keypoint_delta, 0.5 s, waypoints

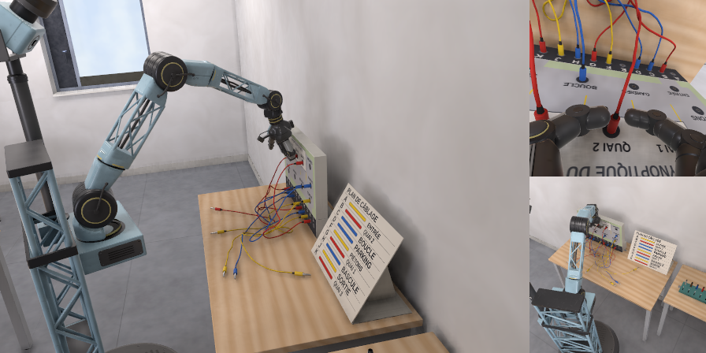R 60 616 1769, 24 95 19, -35 -10 93, 16, tips 0 -21 158, 30 124 157, 0 18 160, -30 125 157. Base. Camera 888, -3 37 93, 100 7 0

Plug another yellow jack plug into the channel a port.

R493469413491503489497501499t500500500i500501500m500500500r500500500 B500500499
